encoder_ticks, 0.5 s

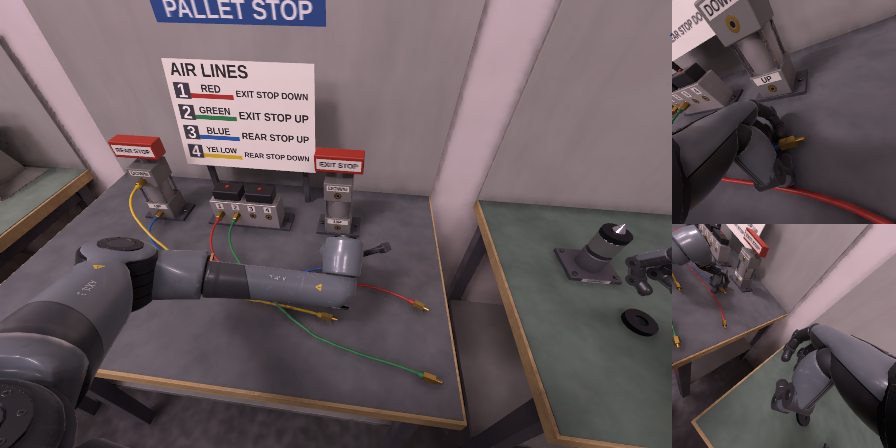R joints 6 39 28 138 66 -109 0, 432 -346 269, 0 0 -100, 90 44 0, 15, tips 17 24 108, 26 68 109, 6 44 75, -13 40 67. L joints 51 45 -80 100 21 -75 122, 597 111 -1, 10 -16 -98, -80 -60 1, 13, tips 17 -26 108, 26 -66 109, 6 -44 74, -13 -41 66. Torso joints 708. Base. Head 14 44. Camera 130 20 617, 70 17 -69, 24 -97 0
2114,2489,2366,3619,2795,811,2043,15,17,24,108,26,68,109,6,44,75,-13,40,67,2625,2559,1133,3185,2292,1192,3431,13,17,-26,108,26,-66,109,6,-44,74,-13,-41,66,708,0,0,2048,2206,2548

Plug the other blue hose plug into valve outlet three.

2115,2490,2364,3617,2794,812,2043,15,17,24,108,26,68,109,6,44,75,-13,40,67,2622,2555,1132,3176,2290,1198,3432,10,18,-29,107,26,-63,109,6,-44,75,-13,-40,67,708,0,0,2048,2205,2548
